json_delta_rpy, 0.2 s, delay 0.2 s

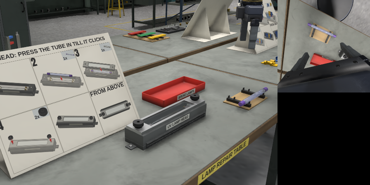R 339 -296 1074, 0 0 -100, 0 100 0, 110. Base. Camera 631 798 1316, 7 -93 -37, -100 -7 0

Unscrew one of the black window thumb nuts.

{"arm": {"position": {"x": 0.4, "y": 0.4, "z": 0.0}}, "base": {"forward": 29.9, "left": 35.3, "turn_left": 0.0}}
